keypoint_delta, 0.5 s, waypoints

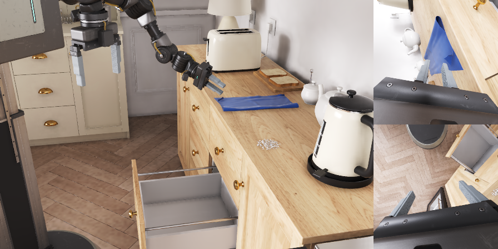R -218 300 922, 0 100 0, 56 0 83, 110. L 140 552 1508, 78 40 -49, -18 88 43, 30. Camera 1462, 0 43 90, 100 0 0

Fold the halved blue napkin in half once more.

R499500500501500500501500500 L480483512500500499500500499
